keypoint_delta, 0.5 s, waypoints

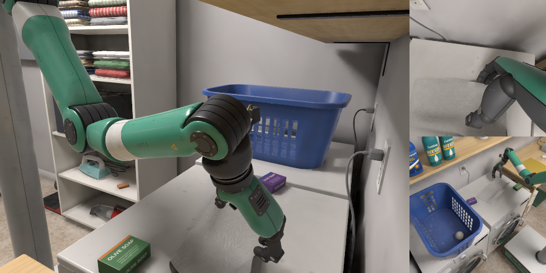R 82 326 487, -18 72 67, 73 56 -40, 93, tips 21 2 153, 30 113 154, 6 118 154. Camera 425, 1 29 96, 100 -2 0

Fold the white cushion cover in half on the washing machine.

R488494503499511491493503491t500500500i501500500m500496501
